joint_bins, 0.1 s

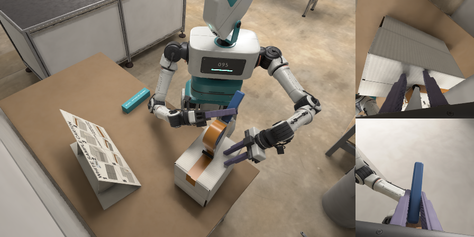R joints 23 16 -19 113 -60 43 -110, 439 24 1171, 14 87 46, 63 -44 64, 22. L joints 79 28 -63 78 99 -82 -42, 542 29 990, 0 -59 -81, 100 0 1, 39. Torso joints 327. Base. Camera 1043 -171 1853, -63 -2 -78, -7 100 3

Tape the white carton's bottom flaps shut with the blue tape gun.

123 128 121 137 119 124 126 0 128 128 128 128 128 128 128 79 128 128 128 128
